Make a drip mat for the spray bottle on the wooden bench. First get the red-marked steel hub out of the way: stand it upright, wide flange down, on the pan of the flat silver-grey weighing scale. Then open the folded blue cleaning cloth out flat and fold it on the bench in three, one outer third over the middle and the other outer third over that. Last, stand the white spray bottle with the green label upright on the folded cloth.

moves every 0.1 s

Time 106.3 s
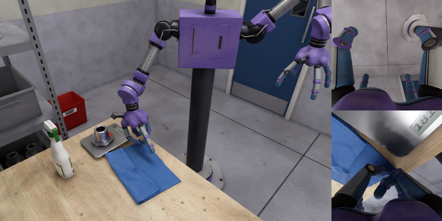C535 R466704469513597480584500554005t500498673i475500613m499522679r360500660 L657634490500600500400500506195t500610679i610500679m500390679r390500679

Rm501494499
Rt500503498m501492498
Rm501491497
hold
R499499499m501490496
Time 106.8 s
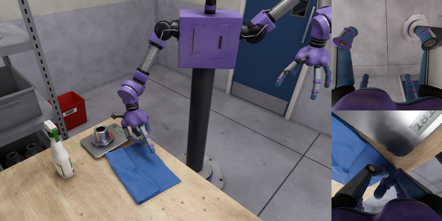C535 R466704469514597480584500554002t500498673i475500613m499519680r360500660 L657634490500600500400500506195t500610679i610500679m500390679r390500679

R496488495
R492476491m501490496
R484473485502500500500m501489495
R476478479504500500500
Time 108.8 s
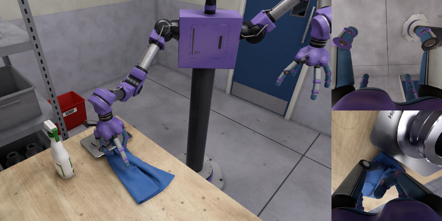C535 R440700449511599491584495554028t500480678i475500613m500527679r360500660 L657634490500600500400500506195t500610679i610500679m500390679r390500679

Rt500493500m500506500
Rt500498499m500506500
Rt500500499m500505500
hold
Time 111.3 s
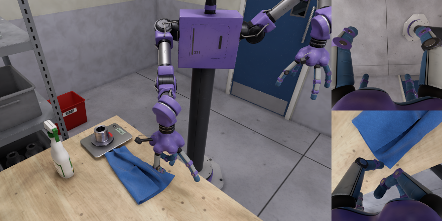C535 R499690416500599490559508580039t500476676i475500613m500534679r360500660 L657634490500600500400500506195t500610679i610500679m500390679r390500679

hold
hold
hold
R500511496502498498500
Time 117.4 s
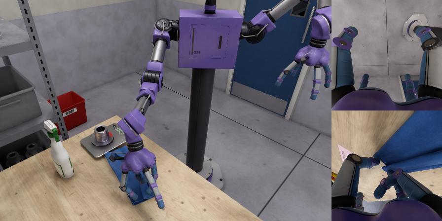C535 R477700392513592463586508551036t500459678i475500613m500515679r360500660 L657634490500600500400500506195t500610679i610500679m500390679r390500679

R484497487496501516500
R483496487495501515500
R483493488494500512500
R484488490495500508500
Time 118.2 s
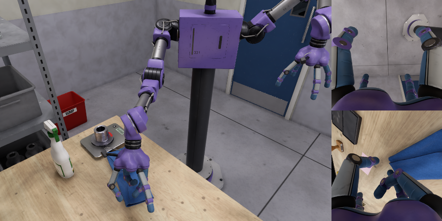C535 R466693385494589455582530549038t500458678i475500613m500515679r360500660 L657634490500600500400500506195t500610679i610500679m500390679r390500679

R500500500
hold
R500500502
R500498513502501501500
R499495526504503502500
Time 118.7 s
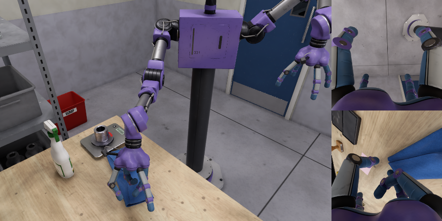C535 R466693387493590456582530549038t500458678i475500613m500515679r360500660 L657634490500600500400500506195t500610679i610500679m500390679r390500679

R499493537506504502500
R499493543507504501500
R499496545507504502500
R499500545508504503500
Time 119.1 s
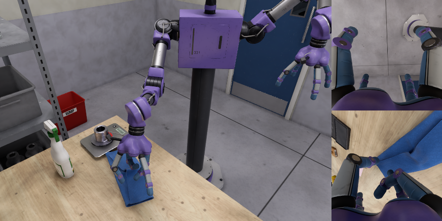C535 R466690405488592464584529546038t500458678i475500613m500515679r360500660 L657634490500600500400500506195t500610679i610500679m500390679r390500679

R499505545509503503500
R497509542508503503500
R494515530506503502500
R491518515504502501500
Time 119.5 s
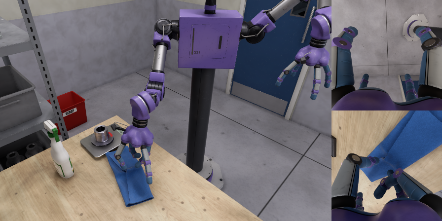C535 R465694422483595472585528544038t500458678i475500613m500515679r360500660 L657634490500600500400500506195t500610679i610500679m500390679r390500679

R489517503
R488513497502500500500
R487507494
R487503493
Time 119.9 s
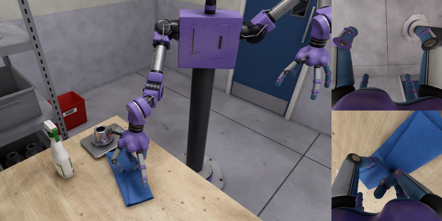C535 R460699422483595475585527545038t500458678i475500613m500515679r360500660 L657634490500600500400500506195t500610679i610500679m500390679r390500679

R488501492
R488500493
R492501496
hold
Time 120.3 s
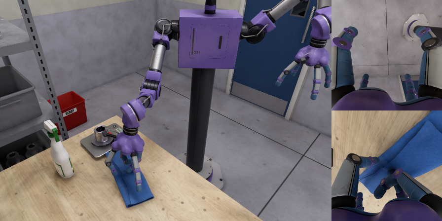C535 R455700419483595475585527545038t500458678i475500613m500515679r360500660 L657634490500600500400500506195t500610679i610500679m500390679r390500679

hold
hold
R493496496
R486490493
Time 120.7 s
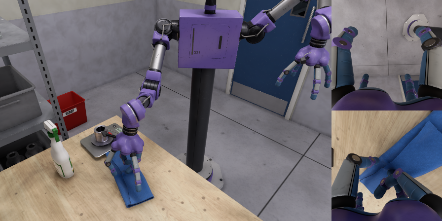C535 R454699419482595475585527545038t500458678i475500613m500515679r360500660 L657634490500600500400500506195t500610679i610500679m500390679r390500679

R482478496499503498500
R483467503498506496500
R483457510496509493500
R483456515496512491500
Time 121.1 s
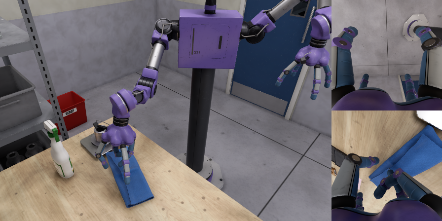C535 R447686420486595473590524537038t500458678i475500613m500515679r360500660 L657634490500600500400500506195t500610679i610500679m500390679r390500679

R486462515497512492500
R490472511498509493500
R495485506499505496500
hold
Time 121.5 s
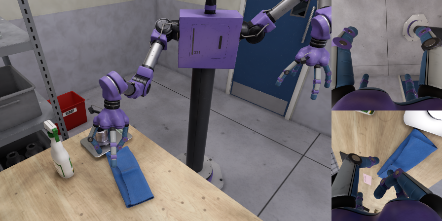C535 R442674425490595470596517523038t500457678i475500613m500515679r360500660 L657634490500600500400500506195t500610679i610500679m500390679r390500679

hold
hold
Rt500496500i511500522m500506500r508500505
Ri535500544m500519501r518500512
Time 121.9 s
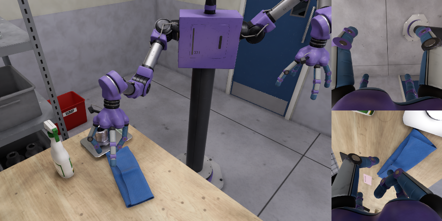C535 R442674425491595471596517523040t500456679i476500618m500516679r361500662 L657634490500600500400500506195t500610679i610500679m500390679r390500679

Rt500491500i551500551m500534502r522500514
Rt500481501i563500541m500544501r519500512
Rt500474500i560500524m500543499r513500507
Rt500469500i557500512m500542498r508500504
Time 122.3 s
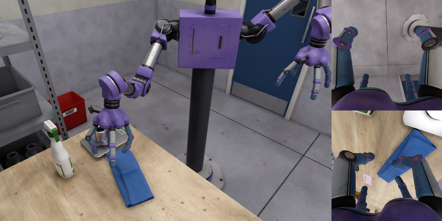C535 R443674425491595471596517523105t500436679i543500675m500560680r385500677 L657634490500600500400500506195t500610679i610500679m500390679r390500679

Rt500463500i547500507m500539499r505500502
Rt500465500i543500501m500536499
Rt500478499r502500501
Ri518500497m500511499
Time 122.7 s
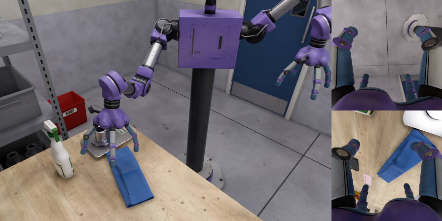C535 R443674425491595471596517523194t500393679i599500681m500606679r389500678 L657634490500600500400500506195t500610679i610500679m500390679r390500679

Rt500500501i511500498
R502499499499501500500t500510501i494500499m500491500r509500500
R507498496496503500500t500516500i489500500m500488500r512500500
R513496494494506500500t500511499i489500500m500489500r511500500
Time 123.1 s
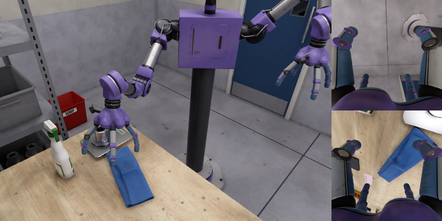C535 R444673424490594468596517521179t500402680i599500680m500600679r398500679 L657634490500600500400500506195t500610679i610500679m500390679r390500679

R517494493492509500500t500505499i490500500m500489500r511500500
R517493493490511499500t500502500i490500500m500488500r511500500
R516491493489512498500t500503500i490500500m500489500r511500500
R514490494488513498500t500506500i490500500m500490500r511500500
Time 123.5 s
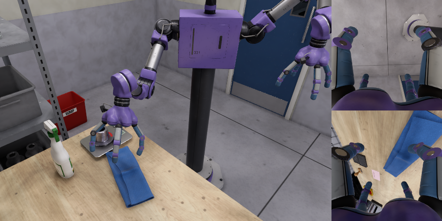C535 R450670420485589458598518503159t500408680i587500679m500587679r412500679 L657634490500600500400500506195t500610679i610500679m500390679r390500679

R511490496488514497500t500508500i497500500m500495500r504500500
R507490498488514496500t500508500i496500500m500496500r504500500
R504490500489514496500t500500499i499500500r501500500
R502490502489514496500t500503500i487500500m500487500r513500500
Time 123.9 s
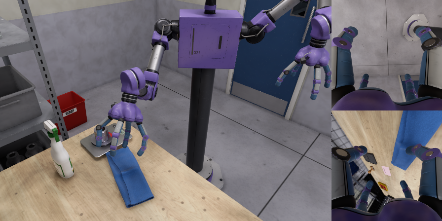C535 R454665419479582447597511480145t500416679i581500679m500581679r418500679 L657634490500600500400500506195t500610679i610500679m500390679r390500679

R498490503489514495500t500503500i498500500m500499500r502500500
R495491505489514495500t500506500i496500500m500496500r505500500
R493492506490514495500t500502500i505500500m500505500r496500500
R492493507490514494500
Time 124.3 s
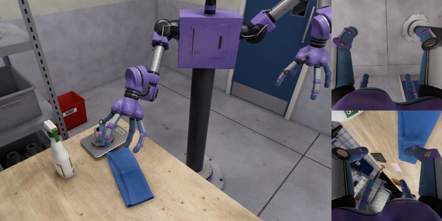C535 R452661420473574439591500459136t500420679i577500679m500576679r423500679 L657634490500600500400500506195t500610679i610500679m500390679r390500679

R489493507490514494500
R488494509490514493500
R487493510490514493500
R485494511491514493500
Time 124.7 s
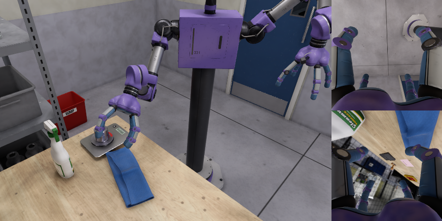C535 R447658424466568435579483442140t500420679i580500679m500579679r421500679 L657634490500600500400500506195t500610679i610500679m500390679r390500679

R484495511491514493500
R483496511491513492500
R483496512490513492500
R482497513491514492500
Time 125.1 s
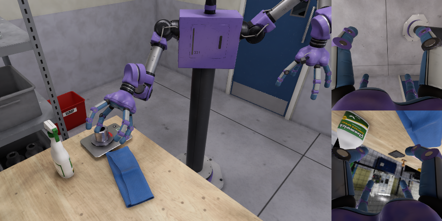C535 R440656429460562433563466431140t500420679i580500679m500579679r421500679 L657634490500600500400500506195t500610679i610500679m500390679r390500679

R481497514491514491500
R480498514491513491500
R479499514491513491500
R479499514492513491500
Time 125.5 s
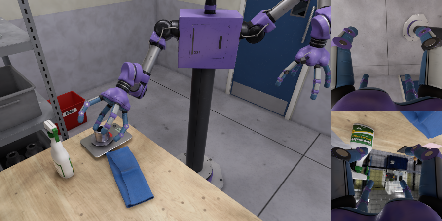C535 R431655435454558433543448426140t500420679i580500679m500579679r421500679 L657634490500600500400500506195t500610679i610500679m500390679r390500679

R478499515492513491500
R478501516492513490500
R478500515492513490500
R478501515493513489500
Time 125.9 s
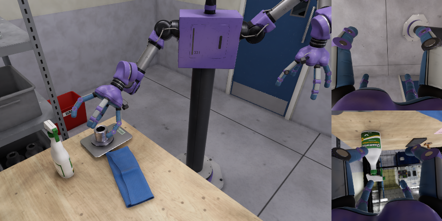C535 R422654442450557435520434427140t500420679i580500679m500579679r421500679 L657634490500600500400500506195t500610679i610500679m500390679r390500679

R477501516493513489500
R477502516493513489500
R477502516494513489500
R477502515495513489500
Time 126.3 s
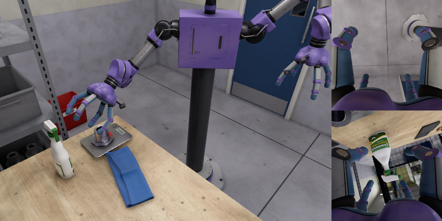C535 R412655449447558439494425434140t500420679i580500679m500579679r421500679 L657634490500600500400500506195t500610679i610500679m500390679r390500679

R477502516495514489500
R477502516495514489500
R478501515495514489500
R478502515496514489500
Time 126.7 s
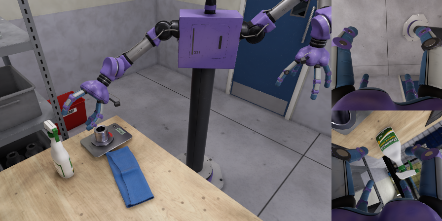C535 R402656456444562445469423444140t500420679i580500679m500579679r421500679 L657634490500600500400500506195t500610679i610500679m500390679r390500679

R478502515496514489500
R479502515496514489500
R480501514496514488500
R481500513497514488500
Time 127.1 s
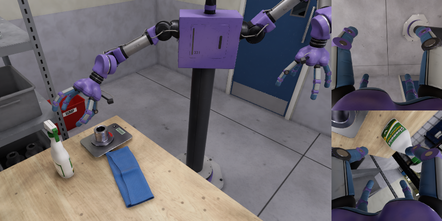C535 R394657463444568452446427459140t500420679i580500679m500579679r421500679 L657634490500600500400500506195t500610679i610500679m500390679r390500679

R481501513497514489500
R482501513497514489500
R484501512497514488500
R485500511497514488500
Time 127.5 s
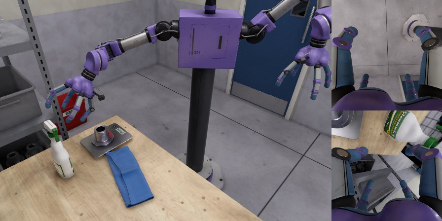C535 R386658469447575460427436476140t500420679i580500679m500579679r421500679 L657634490500600500400500506195t500610679i610500679m500390679r390500679

R487501509497513488500
R488502508496513488500
R490502507496513487500
R491502505496512486500
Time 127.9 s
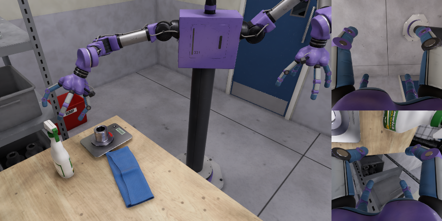C535 R381659473454582465414450496140t500420679i580500679m500579679r421500679 L657634490500600500400500506195t500610679i610500679m500390679r390500679

R492502503496512486500
R494503501496511486500
R495503498495510486500
R496504497494510486500
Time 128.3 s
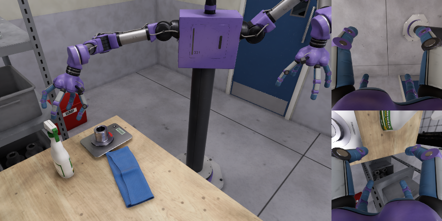C535 R379660473466588466406469514140t500420679i580500679m500579679r421500679 L657634490500600500400500506195t500610679i610500679m500390679r390500679

R498505495494509485500
R499506493493508485500
R500507490493507485500
R501506488492506485500
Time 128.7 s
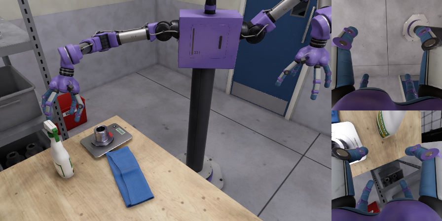C535 R379663470481590461404492529140t500420679i580500679m500579679r421500679 L657634490500600500400500506195t500610679i610500679m500390679r390500679

R502507484491505484500
R501508483491505485500
R502509481490505485500
R503510480489505485500
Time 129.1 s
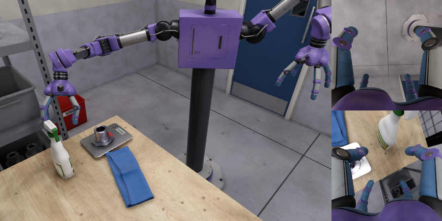C535 R380666463498586449408519535140t500420679i580500679m500579679r421500679 L657634490500600500400500506195t500610679i610500679m500390679r390500679

R503511479488504486500
R503511477488503487500
R504511478488503489500
R504511480489503491500
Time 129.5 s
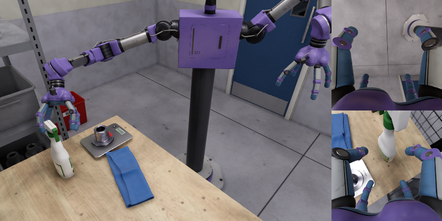C535 R382670453511575435416542534140t500420679i580500679m500579679r421500679 L657634490500600500400500506195t500610679i610500679m500390679r390500679

R503511483491503492500
R502509486493502494500
R501505493
hold
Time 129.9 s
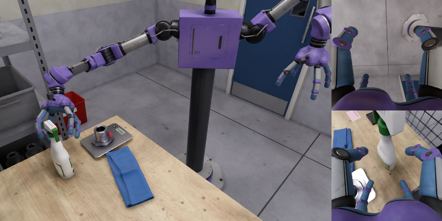C535 R383673447515567428421553532140t500420679i580500679m500579679r421500679 L657634490500600500400500506195t500610679i610500679m500390679r390500679

hold
hold
R501504495496500499500
R502509490492500498500
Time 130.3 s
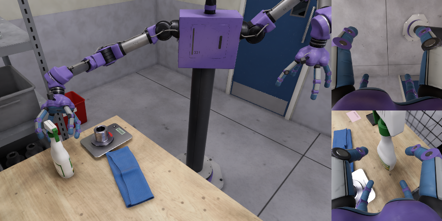C535 R383674446515566426421553531140t500420679i580500679m500579679r421500679 L657634490500600500400500506195t500610679i610500679m500390679r390500679

R503515485489500497500
R504518482486500497500
R505519480485500497500
R504520480484501497500
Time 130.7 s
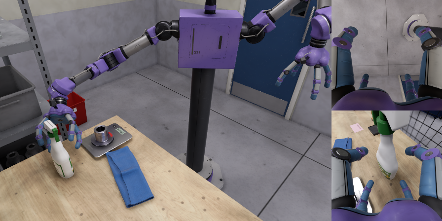C535 R385680438518550416424561520140t500420679i580500679m500579679r421500679 L657634490500600500400500506195t500610679i610500679m500390679r390500679

R504520480484501497500
R504519482486501497500
R503514485489501497500
R502510489492501498500
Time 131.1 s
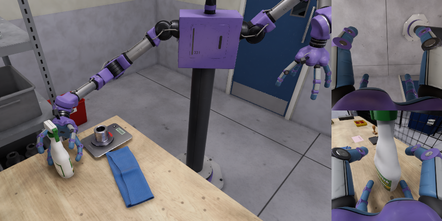C535 R387687430520531407426567507140t500420679i580500679m500579679r421500679 L657634490500600500400500506195t500610679i610500679m500390679r390500679

R501505494
hold
hold
hold
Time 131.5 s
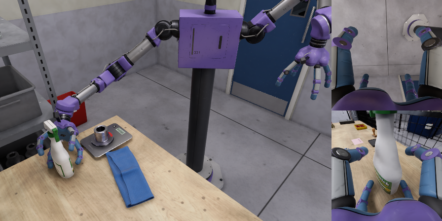C535 R387688429519528406427568505140t500420679i580500679m500579679r421500679 L657634490500600500400500506195t500610679i610500679m500390679r390500679

Rt500505500i496500500m500495500r504500500
hold
Rt500505500r504500500
Ri496500500m500495500r504500500
Rt500504500i496500500m500495500r504500500
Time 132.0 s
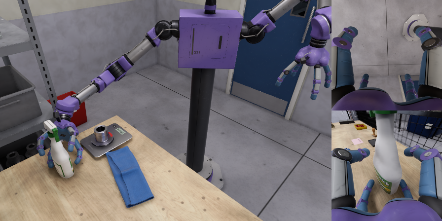C535 R387688429519528406427568505129t500426679i576500679m500574679r425500679 L657634490500600500400500506195t500610679i610500679m500390679r390500679

Rt500504500i496500500m500495500r505500500
Rt500504500i496500500m500495500r505500500
Rt500504500i495500500m500495500r505500500
Rt500505500m500495500r505500500
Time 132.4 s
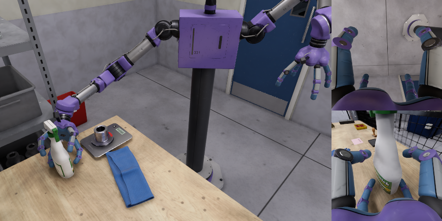C535 R387688429519528406427568505118t500431679i571500679m500568679r431500679 L657634490500600500400500506195t500610679i610500679m500390679r390500679

Rt500505500i495500500m500495500r505500500
Rt500505500i495500500m500495500r505500500
Rt500505500i495500500m500495500r505500500
Rt500505500i495500500m500500499r505500500
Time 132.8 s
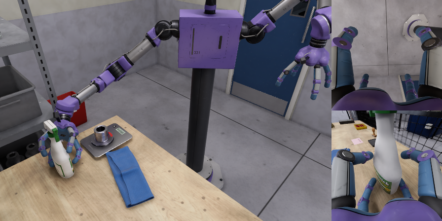C535 R387688429519528406427568505107t500437679i565500679m500564679r436500679 L657634490500600500400500506195t500610679i610500679m500390679r390500679

Rt500506500i494500500m500501500r506500500
Rt500500499i494500500r506500500
Ri494500499r506500499
Ri494500500r506500500
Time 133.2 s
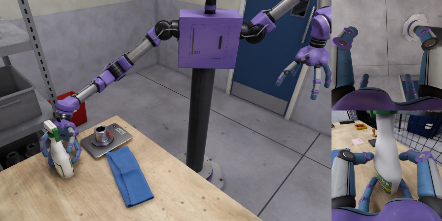C535 R387688429519528406427568505107t500438679i558500679m501565679r443500679 L657634490500600500400500506195t500610679i610500679m500390679r390500679

Ri494500500r506500500
Ri495500500r505500500
Ri494500500r500500499
R500500500499500500500i494500500
